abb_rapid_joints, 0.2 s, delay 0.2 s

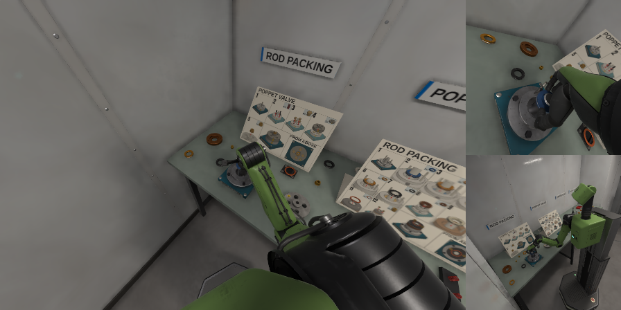R joints 10 15 125 -101 25, 478 -246 92, 0 1 -100, 92 -39 0, 27, tips 15 19 107, 17 77 108, 6 45 63, -10 43 55. Torso joints 738. Base. Head -26 49. Camera 120 -35 641, 59 -29 -75, -44 -90 0
MoveAbsJ [9.5,14.6,125.5,-101.0,25.3], vmax, fine, tool0;
g_MoveTo 26.8;
Set_thumb [15.3,19.3,107.4];
Set_index [16.7,77.0,107.8];
Set_middle [6.0,45.3,62.6];
Set_ring [-10.2,42.8,55.3];
Set_torso [738.2];
Set_base [0.0,0.0,0.0];
Set_head [-25.9,48.7];

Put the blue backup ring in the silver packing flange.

MoveAbsJ [9.5,14.6,125.4,-100.9,25.3], vmax, fine, tool0;
g_MoveTo 33.5;
Set_thumb [14.7,13.7,110.3];
Set_index [16.7,81.2,112.0];
Set_middle [6.0,44.4,63.3];
Set_ring [-10.2,42.8,55.2];
